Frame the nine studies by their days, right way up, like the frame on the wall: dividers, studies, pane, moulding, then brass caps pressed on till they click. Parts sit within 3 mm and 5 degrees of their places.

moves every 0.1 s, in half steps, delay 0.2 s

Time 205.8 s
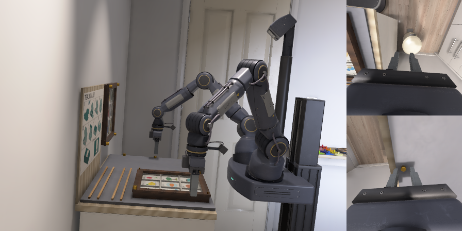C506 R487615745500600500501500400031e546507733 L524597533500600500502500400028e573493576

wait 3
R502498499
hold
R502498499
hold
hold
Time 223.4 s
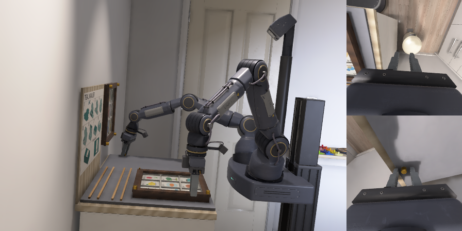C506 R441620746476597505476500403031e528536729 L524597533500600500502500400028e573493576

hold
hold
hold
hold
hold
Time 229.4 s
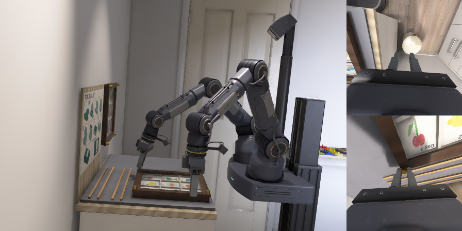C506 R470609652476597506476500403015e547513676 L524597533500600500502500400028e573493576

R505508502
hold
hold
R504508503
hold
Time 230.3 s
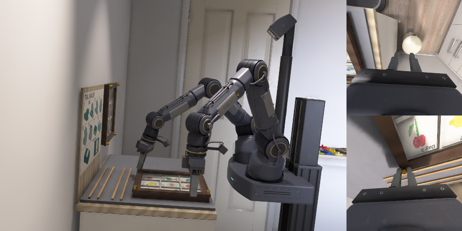C506 R470611652475597506476500403015e547514675 L524597533500600500502500400028e573493576

R503508501
hold
R502510503
R502510503498500501500
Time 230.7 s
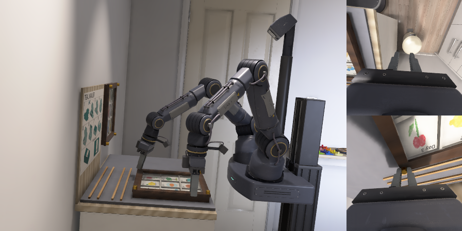C506 R470611652475597506476500403015e547514675 L524597533500600500502500400028e573493576

R502508503
R504508503500500500500
hold
R504506503
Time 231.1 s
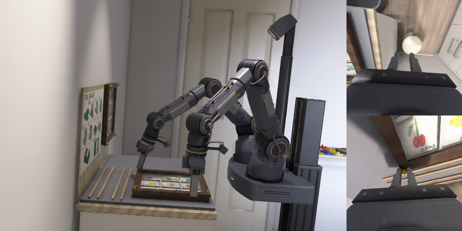C506 R470611652474596505476499403015e547513676 L524597533500600500502500400028e572493576

R501498502500500500500
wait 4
R501500502
R501502502
R503504501
R503508501
R503510501
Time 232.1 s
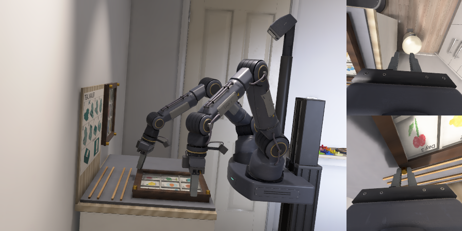C506 R470611652474596506476499403015e547513675 L524597533500600500502500400028e573493576

R503512501499500498500
R503514501
R503516501
R503518501
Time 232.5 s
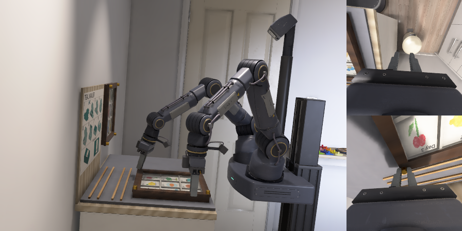C506 R470611652474596505476499403015e547514675 L524597533500600500502500400028e572493576

R503520501
R503522501
R503524501
R501500502500500500500
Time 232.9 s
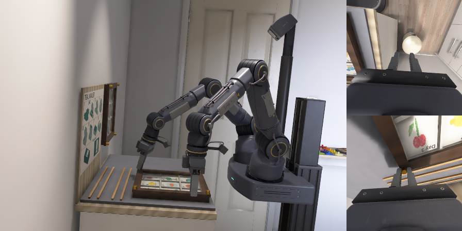C506 R470611652474596505476499403015e547514675 L524597533500600500502500400028e572494576

R501500502499500498500
hold
hold
hold
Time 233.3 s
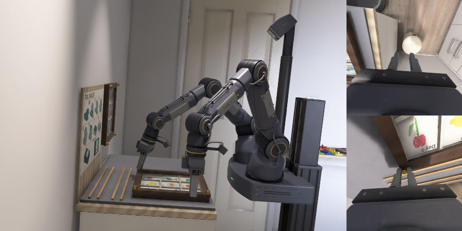C506 R470611652475597505476499403015e547514676 L524597533500600500502500400028e572494576

hold
R503498501499498498500
hold
hold
hold
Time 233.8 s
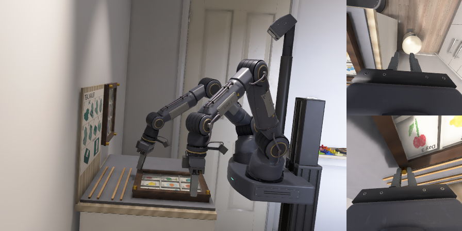C506 R470611652475597505477499403015e547514676 L524597533500600500502500400028e573493576

hold
R503496501
hold
hold
hold
hold
R503496501500500500513
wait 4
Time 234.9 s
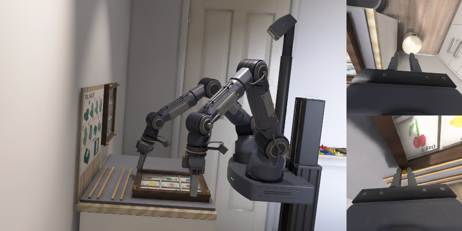C506 R470611652475597505477499403022e547514676 L524597533500600500502500400028e573493576

hold
R502490503
R502476503
R505462504
R510460510
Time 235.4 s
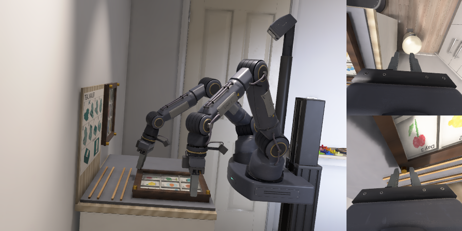C506 R470610652475597505477499403028e547513676 L524597533500600500502500400028e573493576

R526462529500498496540
R549464555501494493540
R567468575500490491540
R576472581499488489540
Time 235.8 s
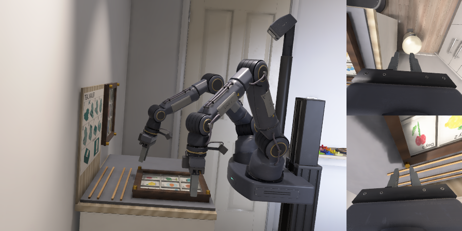C506 R475601657478597505478500402028e551505682 L524597533500600500502500400028e573493576

R575474584499490489540
R574474582499490489529
R576474586500490488500
R577474588500490488500
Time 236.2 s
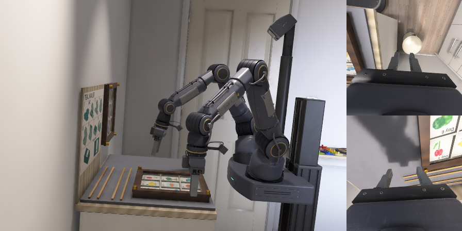C506 R490596674484599502486500401079e560493696 L524597533500600500502500400028e573493576

R576474586500490488500
R575476584499490489500
R576474586498488488500
R576474586499490487500
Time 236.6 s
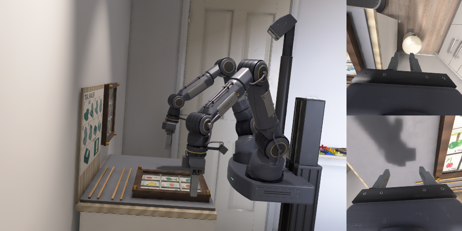C506 R503591689491600501493500400080e567487708 L524597533500600500502500400028e573493576

R567478575500490488500
R554482559501492493500
R533488539500496496500
hold
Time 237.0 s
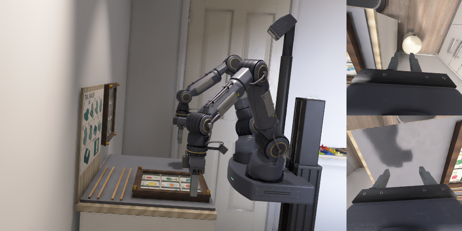C506 R518587705498600500500500400080e579483722 L524597533500600500502500400028e572493576

hold
R502500499
hold
hold
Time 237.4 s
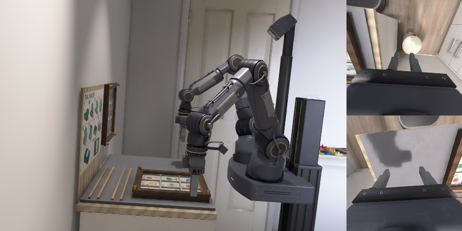C506 R520586709500600500501500400080e583482725 L524597533500600500502500400028e572493576

hold
hold
hold
hold
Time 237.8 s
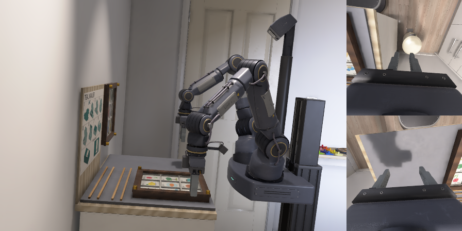C506 R521586709500600500501500400080e583482725 L524597533500600500502500400028e572493576

hold
hold
hold
hold
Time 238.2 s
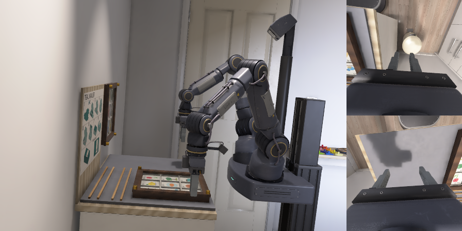C506 R521586709500600500501500400080e583482725 L524597533500600500502500400028e572493576

hold
hold
hold
hold
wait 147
done
